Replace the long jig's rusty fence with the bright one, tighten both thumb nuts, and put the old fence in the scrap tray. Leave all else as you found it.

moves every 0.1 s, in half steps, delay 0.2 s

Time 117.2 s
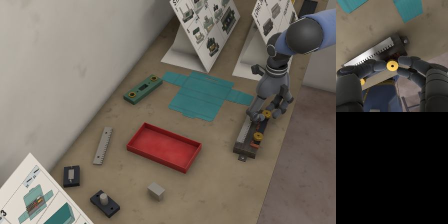C544 R577737488499600499586501551025t500476659i515523660m485523660e681653522

R499498497500560500500
R499498497499560497500
R499498497499558497500
R499498497500558500500
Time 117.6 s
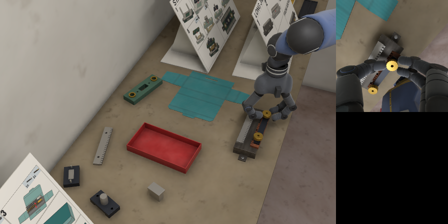C544 R577737488499600499600501506025t500476659i515523660m485523660e681654523

R501498498500560500500
R501496498500560500500
R500496496500560500500
R502498497500560500500
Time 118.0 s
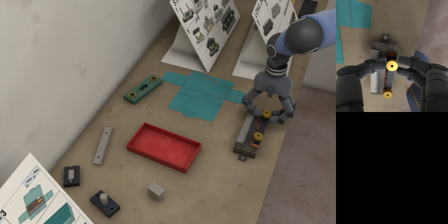C544 R577737488499600499592500461025t500475659i515523660m485523660e681654522

R501498498500560500500
R501498498500560500500t500501499
R499498497498558499500
R500498496498558499500
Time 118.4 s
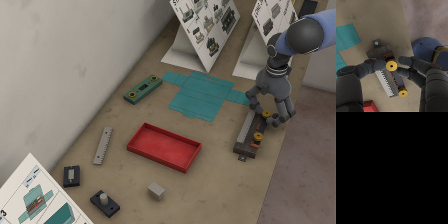C544 R577737488499600499565500424025t500475659i515523660m485523660e681654523

R502498497501560498500
R502496497501560498500
R499496497500546500500
R499498497500522500500t500502499
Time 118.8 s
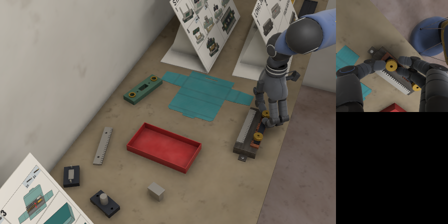C544 R577737488499600499524499403025t500475659i515523660m485523660e681654522

hold
hold
hold
Rt500503499
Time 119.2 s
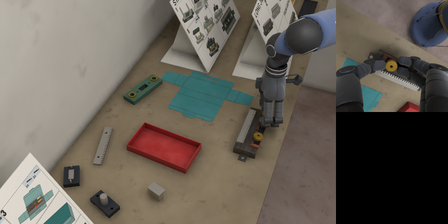C544 R577737488500600499503499400025t500475659i515523660m485523660e681653522

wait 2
Rt500501500i500495500m500495500
hold
R501496498t500500499i500495500m500495500
Rt500500499i500495500m500495500
Ri500495500m500495500
R499498497t500501500i500495500m500495500
